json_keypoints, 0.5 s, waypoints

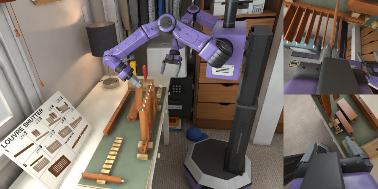R 371 78 201, 7 64 -77, 99 -12 -1, 94. L 455 357 249, -67 -14 -73, 22 -98 -1, 8. Base. Camera 5 1208 746, 40 -77 -50, -91 -41 -9
{"right": {"points": [362.4, 1.9, 293.5, 314.5, 85.0, 201.6, 427.7, 71.3, 200.9]}, "left": {"points": [534.9, 373.9, 336.4, 457.9, 343.3, 248.5, 452.0, 370.1, 248.7]}, "base": [0.0, 0.0, 0.000]}

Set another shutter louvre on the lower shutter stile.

{"right": {"points": [362.4, 2.1, 293.5, 314.5, 85.2, 201.6, 427.6, 71.5, 200.9]}, "left": {"points": [523.4, 294.2, 313.4, 435.8, 264.3, 236.2, 431.3, 284.2, 236.3]}, "base": [0.0, 0.0, 0.001]}
